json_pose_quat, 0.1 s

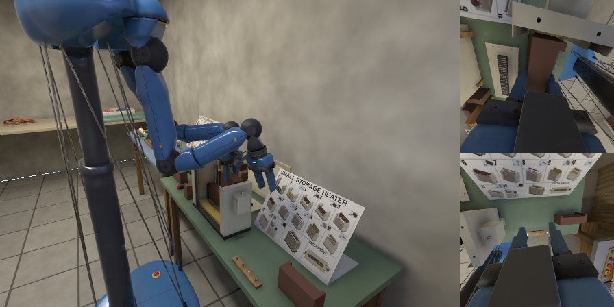R 406 -439 306, 24 -17 -96, 13 -97 21, 47. L 404 -185 245, 0 1 -100, -100 0 0, 40. Base. Camera -128 -1060 708, 49 81 -32, 86 -52 0
{"right": {"position": [0.406, -0.439, 0.306], "rotation": [0.096, 0.986, 0.075, 0.115], "gripper": 0.047}, "left": {"position": [0.404, -0.185, 0.245], "rotation": [0.002, -0.708, 0.706, 0.002], "gripper": 0.040}, "base": [0.000, 0.000, 0.000]}

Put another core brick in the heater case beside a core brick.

{"right": {"position": [0.406, -0.439, 0.307]}, "left": {"position": [0.411, -0.194, 0.213], "gripper": 0.000}}
